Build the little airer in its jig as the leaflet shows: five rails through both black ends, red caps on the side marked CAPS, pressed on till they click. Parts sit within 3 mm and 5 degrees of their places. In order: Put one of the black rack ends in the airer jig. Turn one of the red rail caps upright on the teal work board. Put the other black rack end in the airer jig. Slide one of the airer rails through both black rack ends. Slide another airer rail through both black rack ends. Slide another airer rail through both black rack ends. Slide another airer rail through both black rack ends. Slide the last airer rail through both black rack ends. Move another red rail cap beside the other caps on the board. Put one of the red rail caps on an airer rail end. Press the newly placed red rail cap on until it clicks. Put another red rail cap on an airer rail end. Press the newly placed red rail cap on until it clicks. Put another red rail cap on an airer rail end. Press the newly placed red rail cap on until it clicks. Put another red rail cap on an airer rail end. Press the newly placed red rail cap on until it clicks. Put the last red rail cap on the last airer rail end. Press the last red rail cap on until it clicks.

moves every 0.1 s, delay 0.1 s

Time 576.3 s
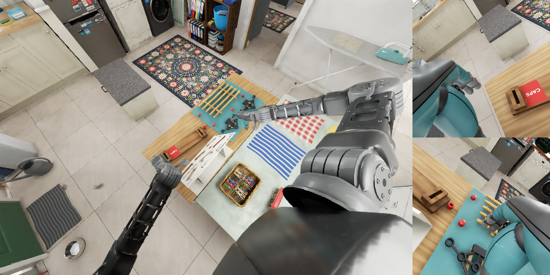C565 R556696365500600500425500567096t515488623i521606624m504606625r487607622e623579316 L451674290500600500575500433096t515512623i521394624m504394625r487393622e431627189

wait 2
Ri501500500r500489501
Ri502500500m501500500r500458494
Ri502500500m502500500r502437467
Rm502500500r503451448
Rr502480459
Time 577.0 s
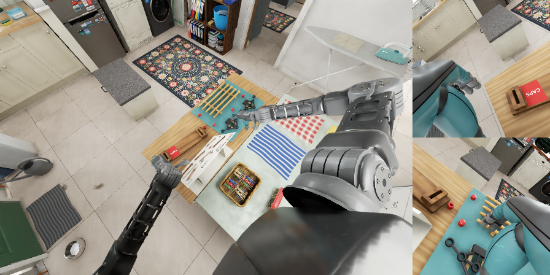C565 R556696365500600500425500567096t515488623i523605624m505606625r489549601e623579316 L451674290500600500575500433096t515512623i521394624m504394625r487393622e431627189

Rr501497481
Rr500499493
Rr500500495
Rr500501496
Li501500500r500511501
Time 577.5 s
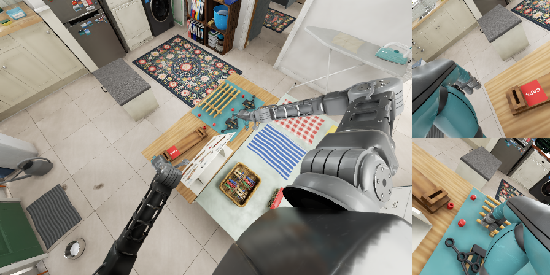C565 R556696365500600500425500567096t515488623i523606624m506606625r490540567e623579316 L451674290500600500575500433096t515512623i521394624m504394625r487393622e431627189

Li502500500m501500500r500542494
Li502500500m502500500r502563467
Lr503549448
Lr502521457
Lr501502478
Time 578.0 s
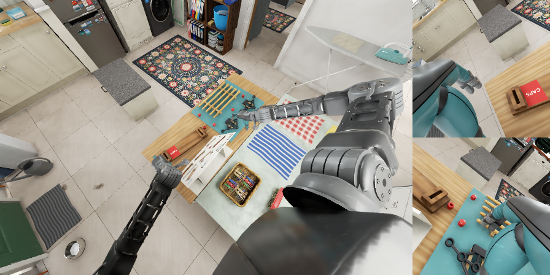C565 R556696365500600500425500567096t515488623i523606624m506606625r490540566e623579316 L451674290500600500575500433096t515512623i523395624m506394625r490460580e431627189

Lr500500492
hold
B502500500
B509500498
B517500496
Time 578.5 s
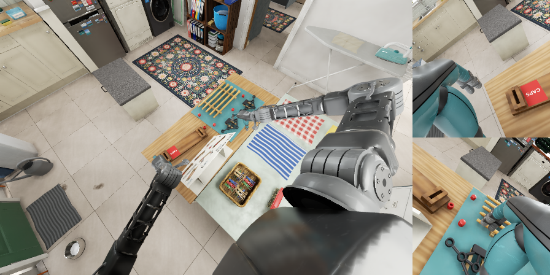C565 R556696365500600500425500567096t515488623i523606624m506606625r490540566e623579317 L451674290500600500575500433096t515512623i523394624m506394625r490460566e431627190

B526500495
B535500494
B542500492
B549501490
B554502489
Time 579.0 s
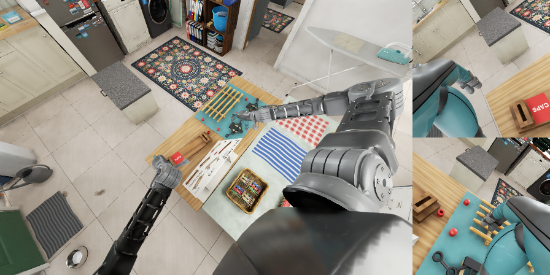C565 R557697366500600500426500568096t515488623i523606624m506606625r490540566e624580315 L450675292500600500574500432096t515512623i523394624m506394625r490460566e431628190

B559502489
B563502488
B567503487
B569504486
B569504486
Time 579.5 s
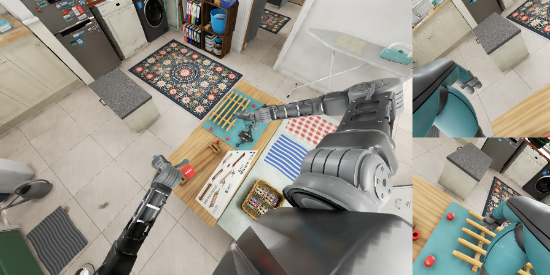C565 R553694368500600500426500567096t515488623i523606624m506606625r490540566e622577317 L447672294500600500574500433096t515512623i523394624m506394625r490460566e430625191

B569505487
B568506487
B565506487
B562507488
B557507489
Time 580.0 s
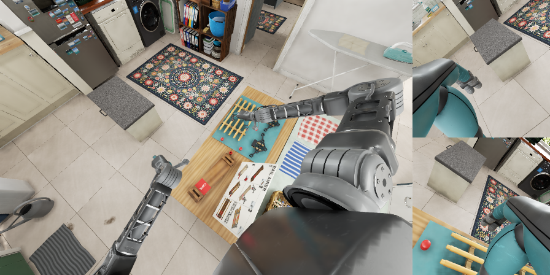C565 R554695366500600500426500568096t515488623i523606624m506606625r490540566e622579315 L447673292500600500574500432096t515512623i523394624m506394625r490460566e429627190

B552506490
B546506491
B539506492
B531505493
B523504495
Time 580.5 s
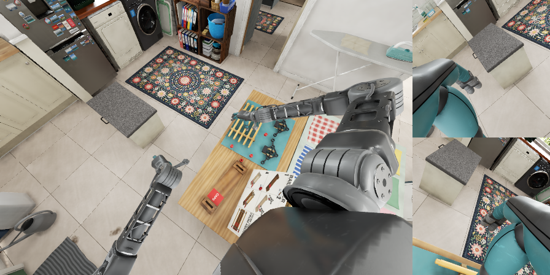C565 R550698370500600500426500567096t515488623i523606624m506606625r490540566e619581321 L445676295500600500574500433096t515512623i523394624m506394625r490460566e427629194

B515502497
B507501499
hold
hold
hold
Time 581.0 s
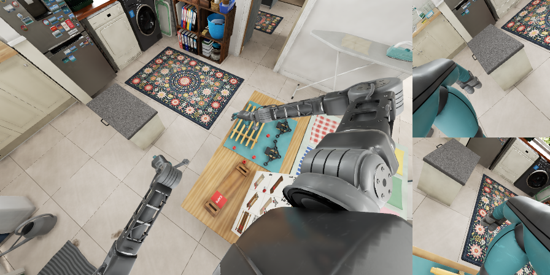C566 R554698363500600500426500567096t515488623i523606624m506606625r490540566e621581315 L449676289500600500574500433096t515512623i523394624m506394625r490460566e429629189

hold
hold
hold
R500501500 L500501500
R500507500e500507500 L500507500e500507500
R500515500e500515500 L500516500e500516500
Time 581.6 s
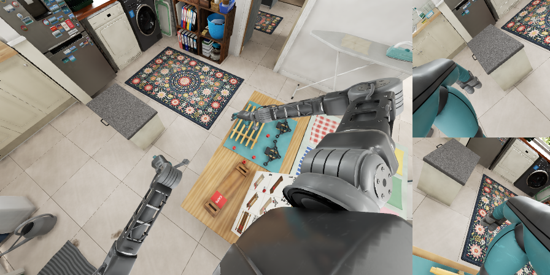C565 R554698363500600500426500567096t515488623i523606624m506606625r490540566e621581315 L449676289500600500574500433096t515512623i523394624m506394625r490460566e429629188

R500523500e500522500 L500522500e500522500
R500527500e499526500 L500525500e501523500
R500525500e499525500 L500525500e501522499
R500522500e500522500 L500522500e500521500
R500520500e500520500 L500519500e499521500
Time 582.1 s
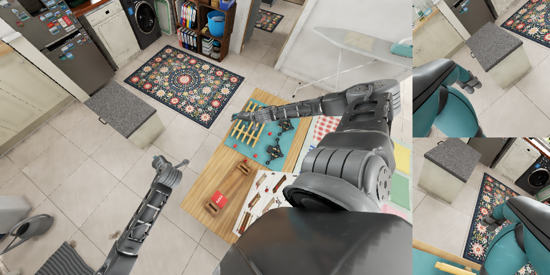C565 R552699366500600500425500567096t515488623i523606624m506606625r490540566e619582318 L447677291500600500575500433096t515512623i523394624m506394625r490460566e428629191

R500515500e501516500 L500514500e498520501
R500507500 L500507500
hold
hold
hold
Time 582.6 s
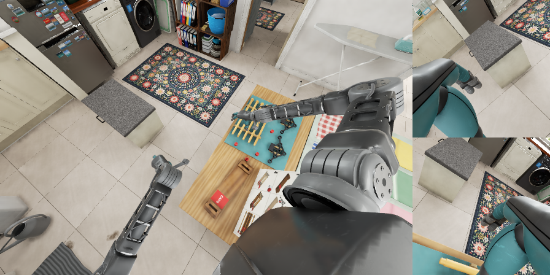C565 R555695365500600500425500567096t515488623i523606624m506606625r490540566e622578317 L450673290500600500575500433096t515512623i523394624m506394625r490460566e431626190

hold
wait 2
R502501500500501500500
R504501500501502500500
R507502499501502499500e508508489
R509503498501503499500e510510486
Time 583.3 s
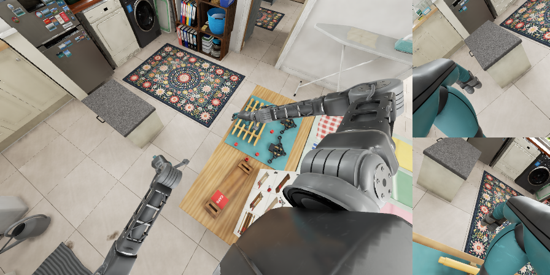C565 R556695365500600501426500568096t515488623i523606624m506606625r490540566e623579316 L450673290500600500575500433096t515512623i523394624m506394625r490460566e431626190

R511504498502504499500e511512483
R514505497502505498500e512514480
R516506495501506498500e513517476
R518508492500506497500e513519472
R520509488499506497500e513520468
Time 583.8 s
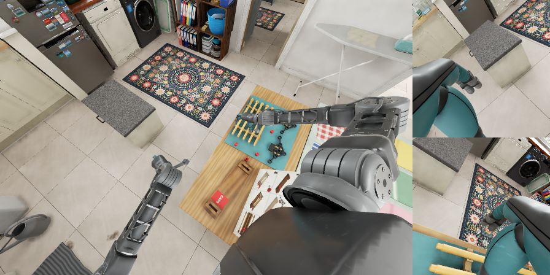C565 R563698364503600503432500573096t515488623i523606624m506606625r490540566e629586306 L450673290500600500575500433096t515512623i523394624m506394625r490460566e431627190

R519510485498505497500e511522465
R520511481496505497500e509523462
R519512477495505497500e507524459
R517513473494504498500e504524457
R514513468493502499500e501524455
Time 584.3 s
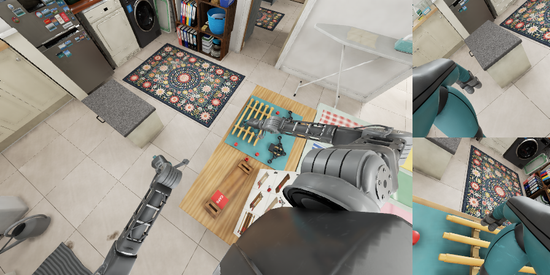C565 R574703355509600497440508580096t515488623i523606624m506606625r490540566e635598286 L450674290500600500575500433096t515512623i523394624m506394625r490460566e431627190

R511512466492501501500e497523454
R507512464492500502500e494522454
R503510462492499504500e491521455
R499508461492498505500e488519455
R496507461493497507500e484518457
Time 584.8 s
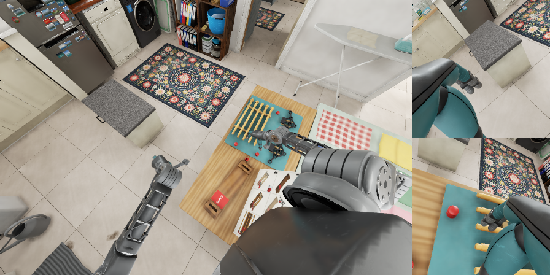C565 R579710335506598482441518579096t515488623i523606624m506606625r490540566e633610261 L450673290500600500575500433096t515512623i523394624m506394625r490460566e431627190

R492505463494496508500e482516459
R490503465495496509500e480514462
R488501468496496509500e479512465
R487499471498496510500e479510468
R487498475499496510500e480508472
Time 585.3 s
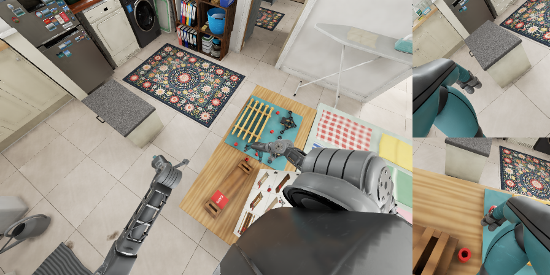C565 R574712315493596472433517573096t515488623i523606624m506606625r490540566e623618239 L450673290500600500575500433096t515512623i523394624m506394625r490460566e431626190

R488497478500496509500e481506476
R488497482501497508500e483505479
R490497484501498507500e485503482
R492497488501499506500e487502486
R494497492501499505500e490502490
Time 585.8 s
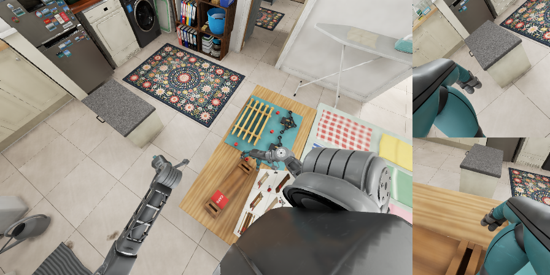C565 R567710303479594472427504568096t515488623i523606624m506606625r490540566e613621226 L450673290500600500575500433096t515512623i523394624m506394625r490460566e431626190

R496498495e494501494
R498499497
R499500499500500501500
hold
R500500500500500500500
